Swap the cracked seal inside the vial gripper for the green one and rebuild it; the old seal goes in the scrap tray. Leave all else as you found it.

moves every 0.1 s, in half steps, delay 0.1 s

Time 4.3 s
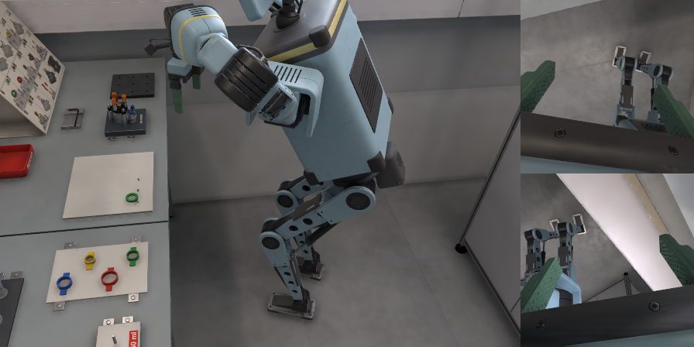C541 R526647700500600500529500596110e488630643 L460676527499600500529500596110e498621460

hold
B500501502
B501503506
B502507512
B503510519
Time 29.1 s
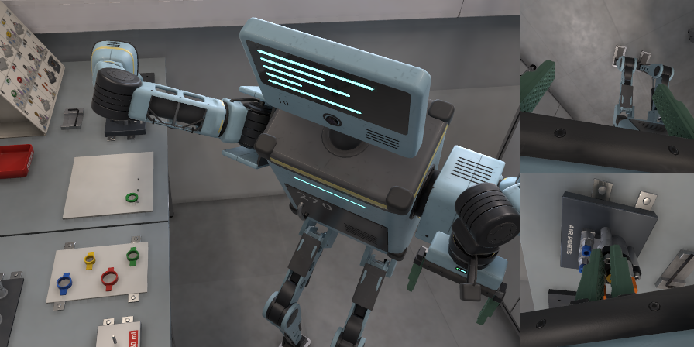C541 R404717571487598516424501435009e426648487 L586676372500600499416500554110e660622391

R502498504509436489500
R500498503504476495500
R500500500503496500500
hold
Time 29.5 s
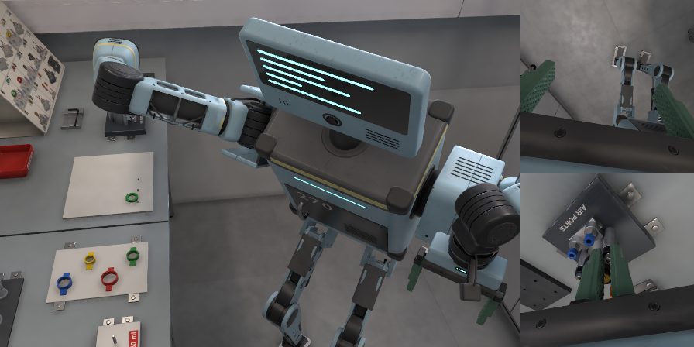C541 R404717571487598515464510407009e427645488 L586676372500600499416500554110e660622391

hold
R498500499495542506514
R497500497489586514505
R497500497486604517500
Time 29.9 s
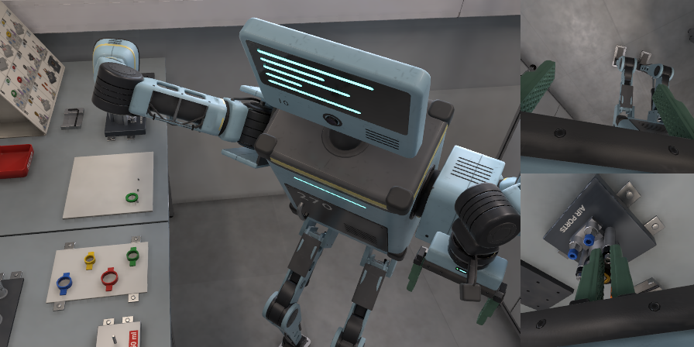C541 R404717571487598516453508412016e427646487 L586676372500600499416500554110e660622391

R497502497486604517500
R497500497486604517500
R497500497487590515486
R500500500497516503500
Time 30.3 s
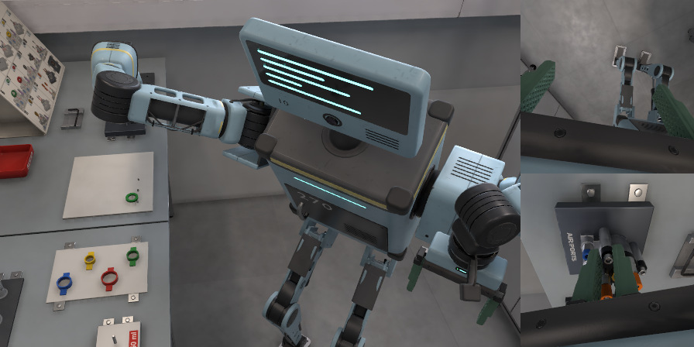C541 R403717571487598516405492471014e425650486 L586676372500600499416500554110e660622391

R502500501509434489500e505484504
R503500503514396483500
R503500503515390481500
R502500504515388481500
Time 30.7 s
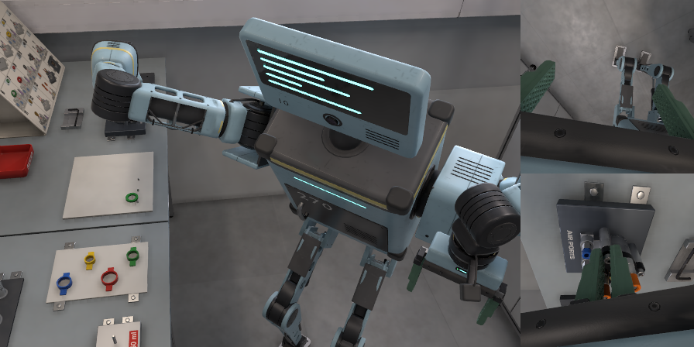C541 R403717571487598516416497446009e426648486 L586676372500600499416500554110e660622391

R502498504515392481515
R500500503505462494505
R498500499495554509500
R498500496489602517500
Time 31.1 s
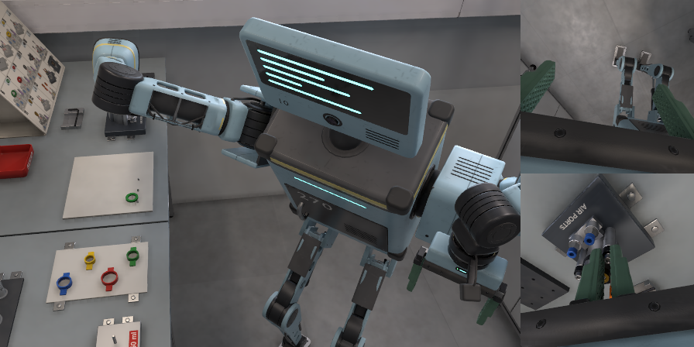C541 R404717571487598515463510408009e427645488 L586676372500600499416500554110e660622391

R497500497485612519500
R497500497485610519500
R496500499485610519486
R497500497492552509500
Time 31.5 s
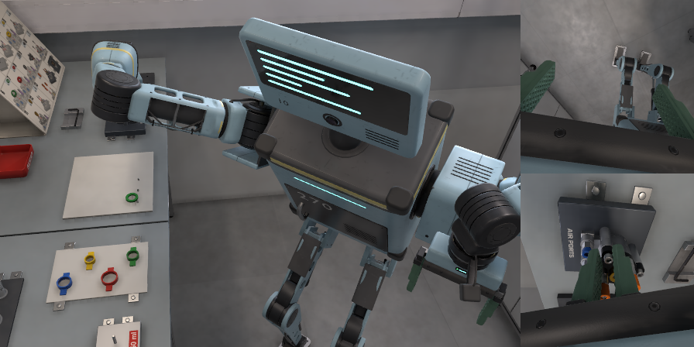C541 R403717571487598516408494462014e425650486 L586676372500600499416500554110e660622391

R502502501505464494500e503488503
R504502501513408485500
R503500503515392481500
R503500503515388481500
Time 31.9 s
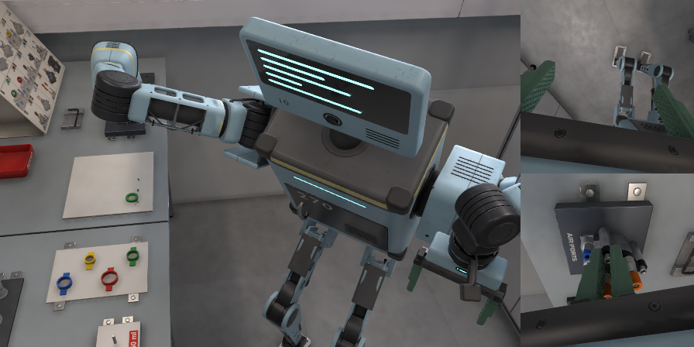C541 R403717571487598516412496454009e426649486 L586676372500600499416500554110e660621391

R502500504515386481500
R500500503510430488514
R500500500499518502505
R500502497489586514500
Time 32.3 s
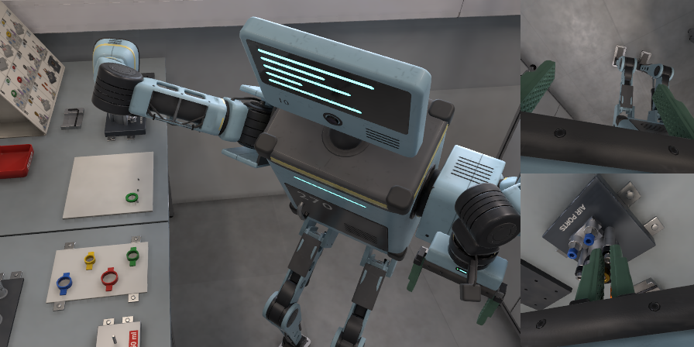C541 R404717571487598516465510407015e427645488 L586676372500600499416500554110e660621391

R498502499485610519500
R497500497485612519500
R495500496485612519500
R497500497489584514487
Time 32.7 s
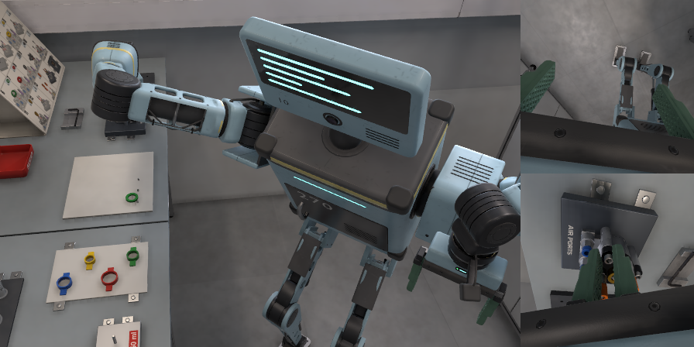C541 R404717571487598516411496454014e425649486 L586676372500600499416500554110e660621391

R500500500500500500500
R503500503510424488500e505482507
R503500503514394483500
R502500504515390481500
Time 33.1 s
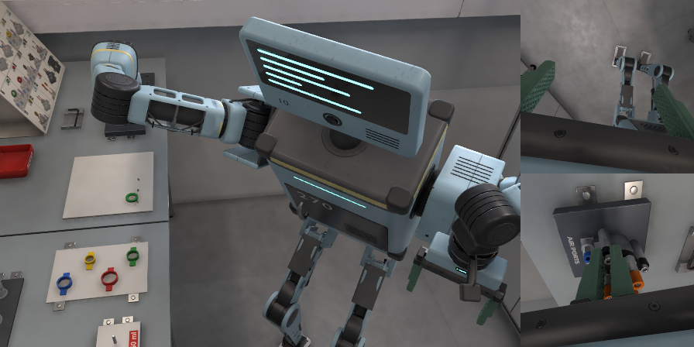C541 R403717570487598516408494461008e426650486 L586676372500600499416500554110e660621391

R502498504515388481500
R502498504514400483514
R499500502504480495505
R498500499491568511500
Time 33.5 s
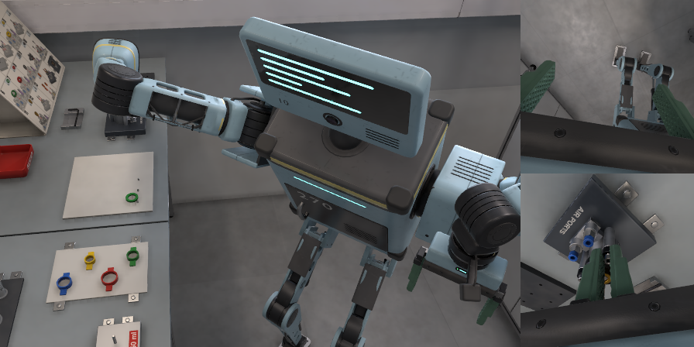C541 R404717571487598516464510407011e427646488 L586676372500600499416500554110e660621391

R498502499488606518500
R497502497486612520500
R495500496485610519500
R497498497486604517487
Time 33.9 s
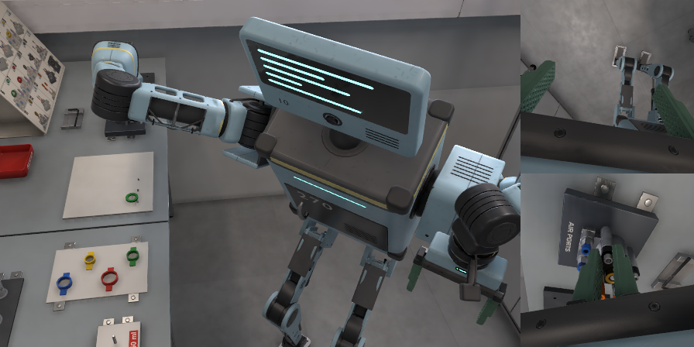C541 R403717571487598517415497447014e426649486 L586676372500600499416500554110e660621391

R500500500495536506500
R502500501508448491500e503486505
R503500503513402485500
R503500503515390481500
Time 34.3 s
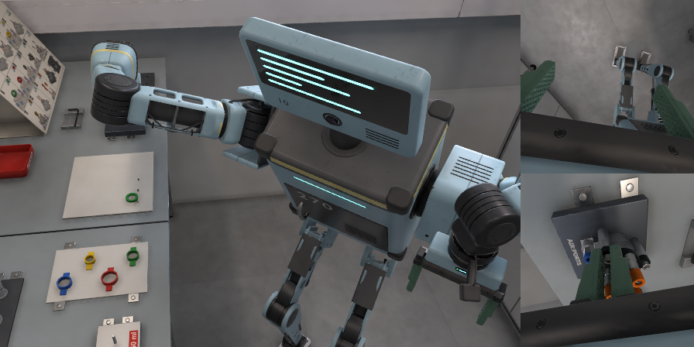C541 R403717570487598517405493469009e425650486 L586676372500600499416500554110e660621391

R503500503515388481500
R502498504515388481514
R500500503508446491505
R500500500496536505500
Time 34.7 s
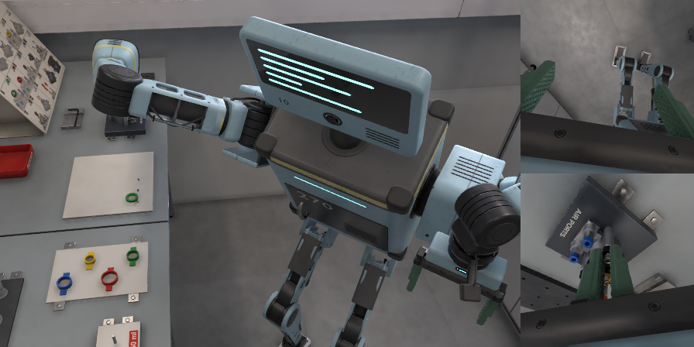C541 R404717571486598516460509409014e427646487 L586676372500600499416500554110e660621391

R498502499489596514500
R497502497485612519500
R497500497485610519500
R497500497485610519500
